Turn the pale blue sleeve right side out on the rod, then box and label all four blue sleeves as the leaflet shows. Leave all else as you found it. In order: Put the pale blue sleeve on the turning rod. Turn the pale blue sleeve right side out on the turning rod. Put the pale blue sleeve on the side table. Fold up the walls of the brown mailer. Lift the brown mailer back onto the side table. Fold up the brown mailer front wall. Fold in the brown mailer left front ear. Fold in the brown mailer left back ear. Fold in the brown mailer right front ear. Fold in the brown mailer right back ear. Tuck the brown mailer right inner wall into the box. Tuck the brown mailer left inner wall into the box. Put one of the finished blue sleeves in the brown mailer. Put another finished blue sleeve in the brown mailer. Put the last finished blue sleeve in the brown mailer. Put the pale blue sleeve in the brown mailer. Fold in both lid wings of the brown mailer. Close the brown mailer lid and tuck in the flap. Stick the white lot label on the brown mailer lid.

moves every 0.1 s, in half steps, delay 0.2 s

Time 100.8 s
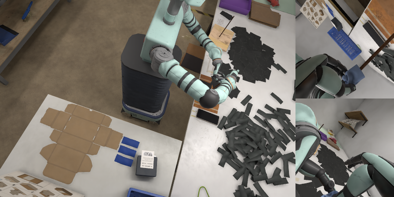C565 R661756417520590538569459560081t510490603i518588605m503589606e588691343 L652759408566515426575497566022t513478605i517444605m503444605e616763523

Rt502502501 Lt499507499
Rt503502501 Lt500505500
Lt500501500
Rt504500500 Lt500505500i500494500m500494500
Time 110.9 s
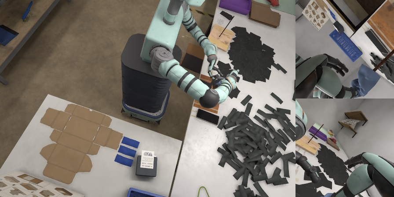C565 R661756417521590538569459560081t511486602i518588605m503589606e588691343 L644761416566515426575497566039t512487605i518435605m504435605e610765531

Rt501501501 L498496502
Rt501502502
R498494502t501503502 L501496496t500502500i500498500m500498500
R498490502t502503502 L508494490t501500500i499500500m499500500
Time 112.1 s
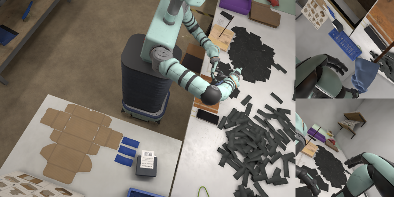C565 R662746415521590538569459560081t513490603i518588605m503589606e587682344 L648760412566515426575497566045t512490605i518432605m504432605e613764527

hold
hold
hold
hold
hold
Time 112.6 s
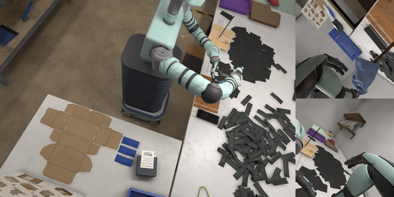C565 R662745415521590538569459560081t513490603i518588605m503589606e587680344 L648760412566515426575497566045t512490605i518432605m504432605e613764527

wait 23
R478498487
R461498473
R456498468
R455498470
R457500472
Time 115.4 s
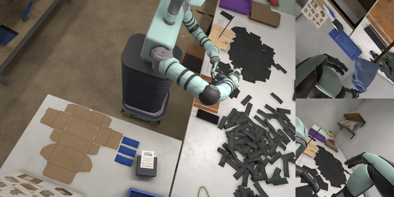C565 R657745412521590538569459560081t513490603i518588605m503589606e581681339 L648760412566515426575497566045t512490605i518432605m504432605e613764527

R460500475
R476500487
R491498496
R498498502
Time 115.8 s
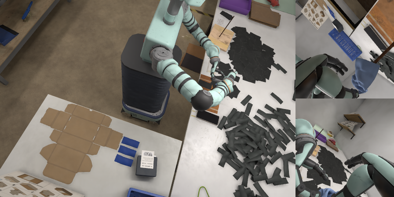C565 R648746405521590538569459559081t513490603i518588605m503589606e573680334 L648760412566515426575497566045t512490605i518432605m504432605e613764527

hold
hold
hold
hold
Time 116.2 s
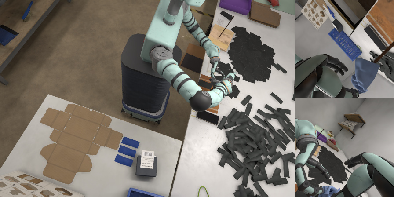C565 R648746405521590538569459560081t513490603i518588605m503589606e573680334 L648760412566515426575497566045t512490605i518432605m504432605e613764527

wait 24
L497500495t500501500i500499500m500499500
L498502491t500506500i500495500m500495500
L502500490t500505500i500495500m500495500
L506500491i500496500
L508500491
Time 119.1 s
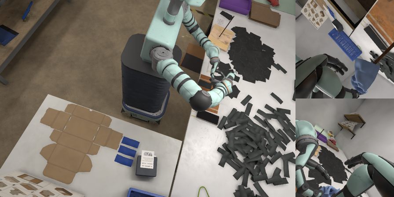C565 R648746405521590538569459560081t513490603i518588605m503589606e573680334 L648760411566515426575497566051t512493605i518429605m503429605e614765525

L508500491
hold
L500496500
hold
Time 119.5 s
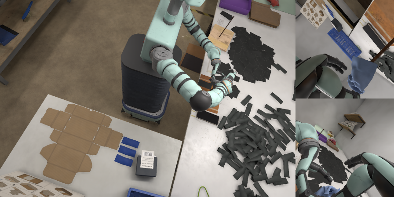C565 R648746405521590538569459560081t513490603i518588605m503589606e573680334 L650761409566515426575497566056t512495605i518426605m503427605e615764523

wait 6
Lt500499500i500501500m500502500
L500498502t500496500i500505500m500505500
hold
Lt500496500i500504500
Lt500497500
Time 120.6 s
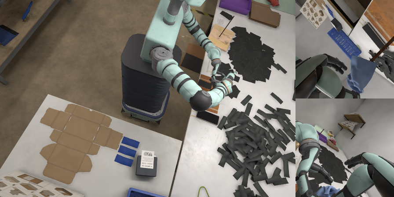C565 R648746405521590538569459560081t513490603i518588605m503589606e573680334 L651761409566515426575497566051t512493605i518429605m503430605e615764524

Lt500500499
Lt500499500i500502500m500501500
Lt500495500i500504500m500503500
Lt500496500m500504500
L500496500t500495500i500504500m500505500
Lm500501500
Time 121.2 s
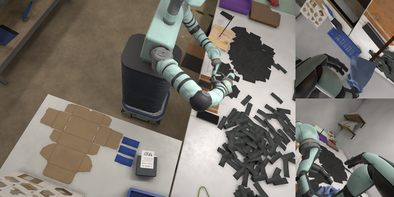C565 R648746405521590538569459560081t513490603i518588605m503589606e573680334 L651761409566515426575497566041t513488605i518434605m504433605e615764524

Lt500499500m500501500
Lt500499500i500502500m500501500
L497498503t500495499i500504499m500503499
Lt500497500i500504500m500504500
